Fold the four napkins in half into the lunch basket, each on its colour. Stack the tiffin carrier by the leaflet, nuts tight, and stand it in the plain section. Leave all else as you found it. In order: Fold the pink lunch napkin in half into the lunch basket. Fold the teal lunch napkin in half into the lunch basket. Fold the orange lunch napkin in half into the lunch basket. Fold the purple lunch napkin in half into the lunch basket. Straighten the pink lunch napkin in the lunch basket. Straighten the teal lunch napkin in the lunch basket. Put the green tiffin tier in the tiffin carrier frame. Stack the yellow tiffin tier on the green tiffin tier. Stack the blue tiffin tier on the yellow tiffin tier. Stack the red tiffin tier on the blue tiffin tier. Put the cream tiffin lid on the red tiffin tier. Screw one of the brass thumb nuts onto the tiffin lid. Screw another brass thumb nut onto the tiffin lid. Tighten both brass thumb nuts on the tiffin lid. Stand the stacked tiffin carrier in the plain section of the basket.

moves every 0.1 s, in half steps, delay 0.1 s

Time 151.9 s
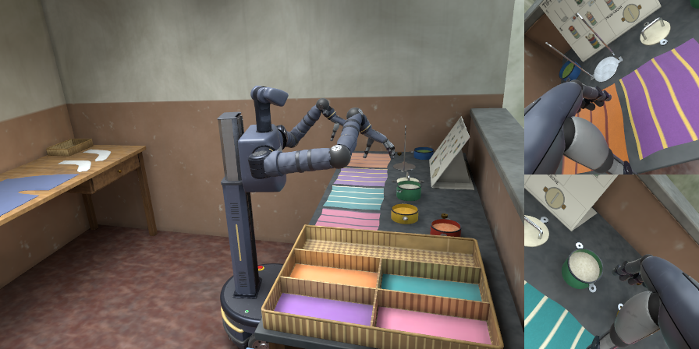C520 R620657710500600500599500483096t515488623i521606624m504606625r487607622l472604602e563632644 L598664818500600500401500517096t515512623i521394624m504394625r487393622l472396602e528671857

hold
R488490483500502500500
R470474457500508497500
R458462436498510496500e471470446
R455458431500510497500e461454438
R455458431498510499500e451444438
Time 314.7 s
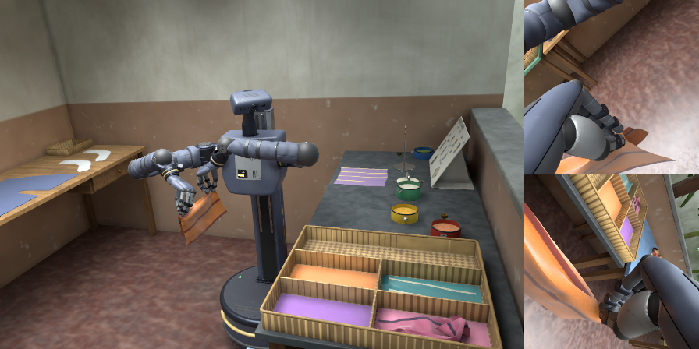C520 R412659596485591460593499463000t515535623i521542623m505545625r488547621l472549609e350642680 L430658647498600501592502462000t515467625i521453625m503453626r487453622l473451609e528619613

B574498500
B575498501
B575499502
B574499503
B573499503
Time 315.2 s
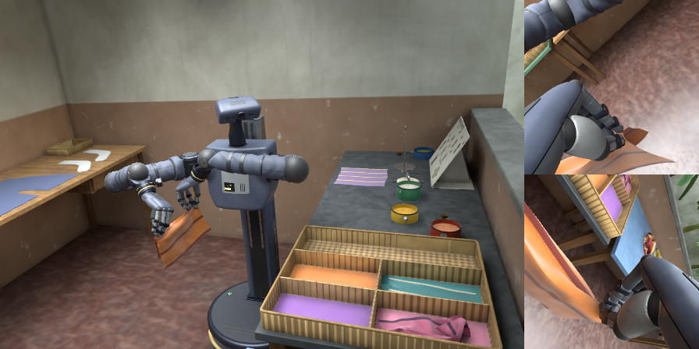C520 R398659558485591461593499462000t515535623i521542623m505544625r488547621l472549609e337642642 L417658609498600501592502461000t515467625i521453625m503453626r487453622l473451609e515619575

B572499502
B570499503
B568499503
B565499503
B562500502
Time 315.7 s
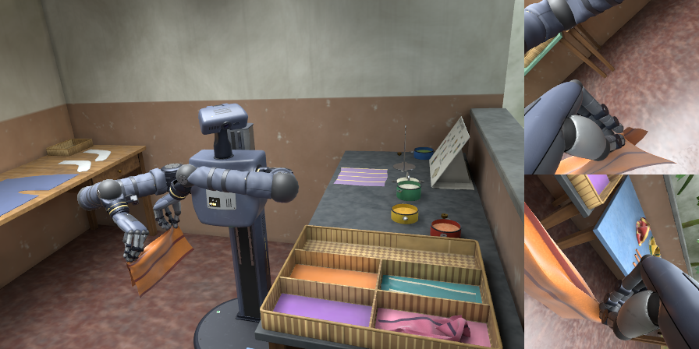C520 R387659521485591461593499462000t515535623i521542623m505545625r488547621l472549609e325642605 L405659572498600501592502461000t515467625i521453625m503453626r487453622l473451609e503619538

B559500502
B555500501
B551499500
B546499500
B542500502
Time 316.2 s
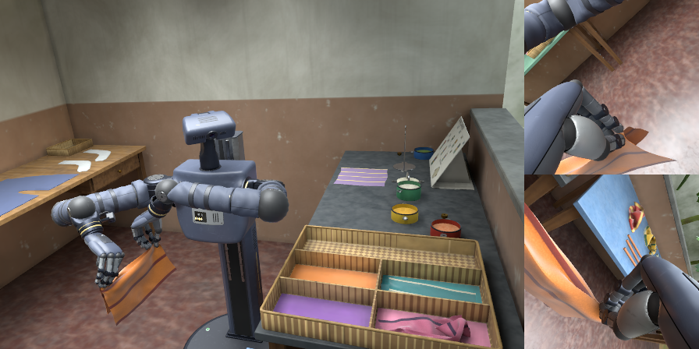C520 R377659492485591461593499463000t515535623i521542623m505545625r488547621l472549609e316642576 L396659543498600501592502461000t515467625i521453625m503453626r487453622l473451609e494619509

B537500503
B531500501
B526500501
B521500501
B515500501
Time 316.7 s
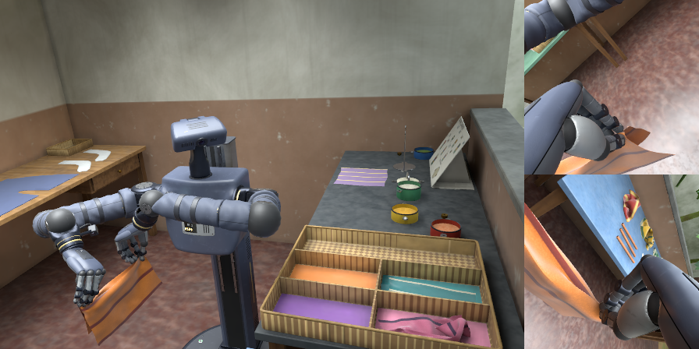C520 R372659473485591461593499463000t515535623i521542623m505545625r488547621l472549609e310642558 L390659525498600501592502462000t515467625i521453625m503453626r487453622l473451609e488619491

B509500500
hold
B501500502
B500500507
B500500514
